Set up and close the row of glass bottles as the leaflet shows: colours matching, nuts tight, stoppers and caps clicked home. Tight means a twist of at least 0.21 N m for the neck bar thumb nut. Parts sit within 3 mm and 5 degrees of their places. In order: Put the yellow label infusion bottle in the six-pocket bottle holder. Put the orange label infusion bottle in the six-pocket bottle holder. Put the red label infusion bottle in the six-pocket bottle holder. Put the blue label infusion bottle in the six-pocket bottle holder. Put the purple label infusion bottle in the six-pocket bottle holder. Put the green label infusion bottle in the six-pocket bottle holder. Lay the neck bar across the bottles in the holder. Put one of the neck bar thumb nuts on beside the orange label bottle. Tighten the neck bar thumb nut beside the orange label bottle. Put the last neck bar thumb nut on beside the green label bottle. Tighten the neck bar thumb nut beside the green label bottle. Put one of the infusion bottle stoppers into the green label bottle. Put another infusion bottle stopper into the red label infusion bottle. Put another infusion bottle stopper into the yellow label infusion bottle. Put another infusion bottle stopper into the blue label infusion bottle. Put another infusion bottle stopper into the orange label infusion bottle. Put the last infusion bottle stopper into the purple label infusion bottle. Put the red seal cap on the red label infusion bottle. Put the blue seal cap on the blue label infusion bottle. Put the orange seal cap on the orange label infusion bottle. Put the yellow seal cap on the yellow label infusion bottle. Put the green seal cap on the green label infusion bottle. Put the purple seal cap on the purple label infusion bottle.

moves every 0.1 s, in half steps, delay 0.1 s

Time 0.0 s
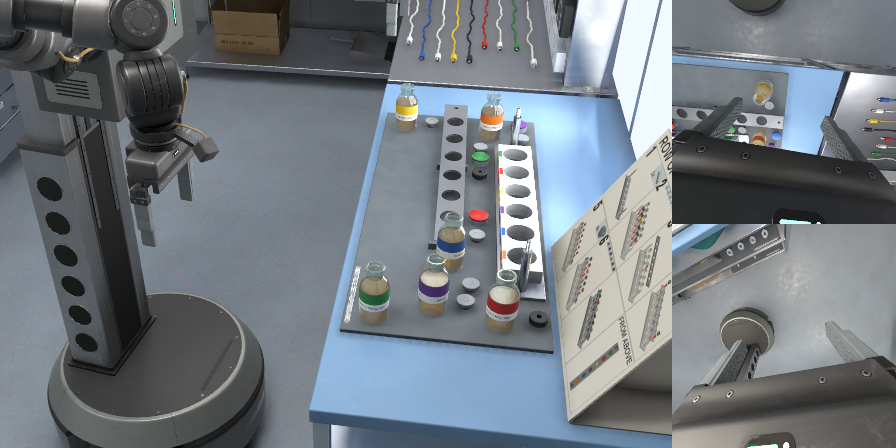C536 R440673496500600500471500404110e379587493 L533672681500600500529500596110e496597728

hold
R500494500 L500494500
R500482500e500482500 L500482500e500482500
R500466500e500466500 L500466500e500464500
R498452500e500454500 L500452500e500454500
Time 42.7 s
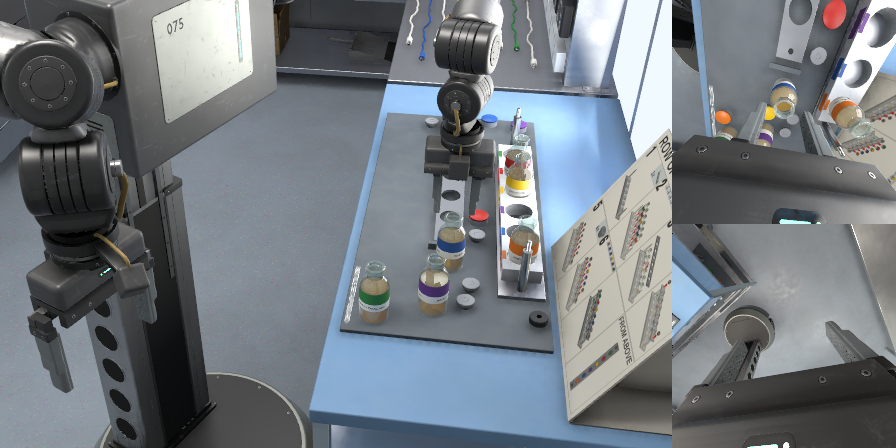C536 R441653407500600500446500416110e382567420 L550699540500600500599500486048e565604592

L500532500
L500522500
hold
L500502500
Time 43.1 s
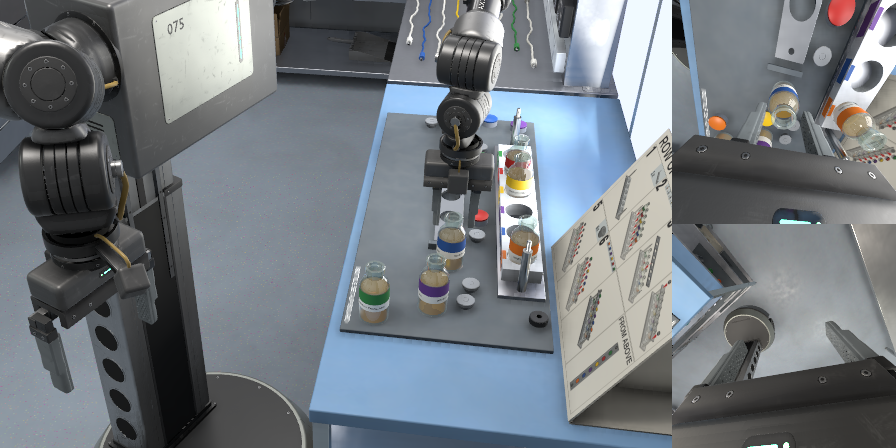C536 R441653406500600500446500416110e382567420 L550705539500600500599500486048e566609591

hold
hold
L500500500500500500474
hold
hold
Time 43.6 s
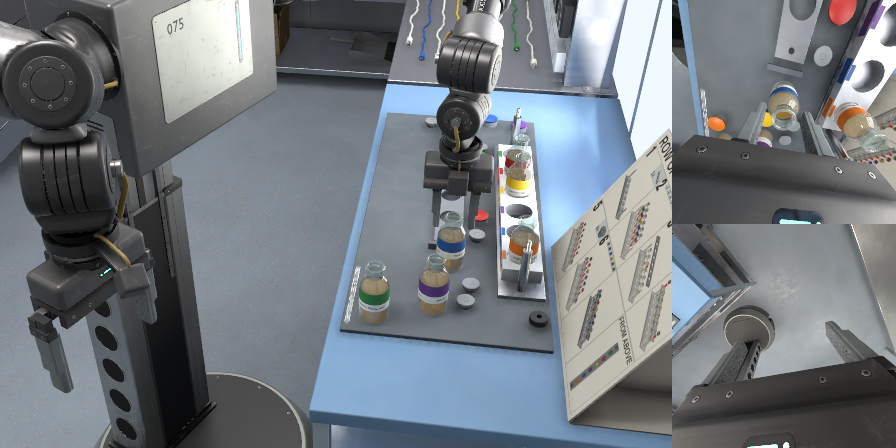C536 R441653406500600500446500416110e382567420 L550706539500600500599500486048e566609591

hold
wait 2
L500498502
L500488502
L502472502e498474504
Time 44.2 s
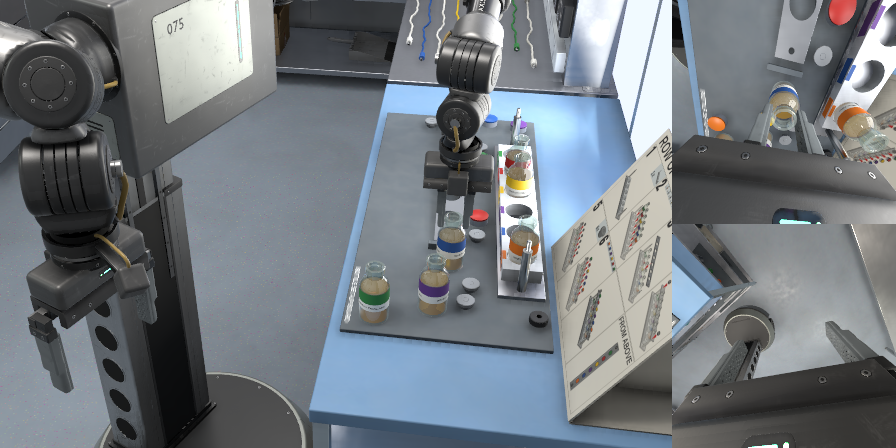C536 R441653406500600500446500416110e382567420 L550706539500600500599500486031e566609591

L512446503e498456514
L525424509e497448528
L546416517e497444543
L565420525e493442543
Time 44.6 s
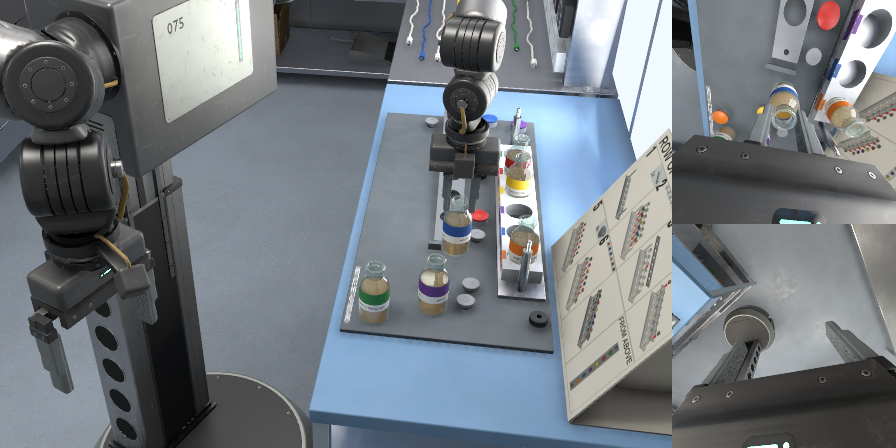C536 R441653406500600500446500416110e382567420 L553696540500600500599500486031e565602595

L578432531e488440540
L588442534e488448536
L592462534e493472527
L590488532e498494518
